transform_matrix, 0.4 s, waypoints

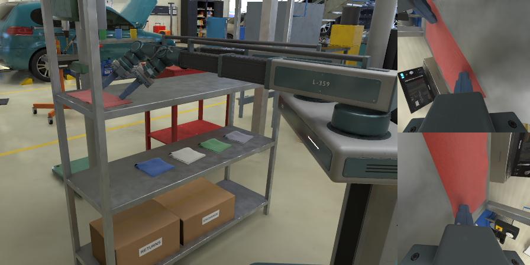R 897 -421 968, 68 29 -67, 62 26 74, 0. L 769 -299 968, 73 11 -67, -66 -10 -74, 0. Camera 447 947 1280, 1 -94 -34, -100 -2 3
right matrix: -0.388 0.620 0.682 0.897 0.921 0.258 0.290 -0.421 0.004 0.741 -0.671 0.968; gripper: 0.000
left matrix: 0.149 -0.664 0.733 0.769 -0.989 -0.102 0.108 -0.299 0.003 -0.741 -0.672 0.968; gripper: 0.000

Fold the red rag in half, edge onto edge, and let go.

right matrix: -0.307 0.642 0.702 0.842 0.952 0.204 0.229 -0.477 0.003 0.739 -0.674 0.966
left matrix: 0.014 -0.677 0.736 0.714 -1.000 -0.011 0.009 -0.352 0.002 -0.736 -0.677 0.966
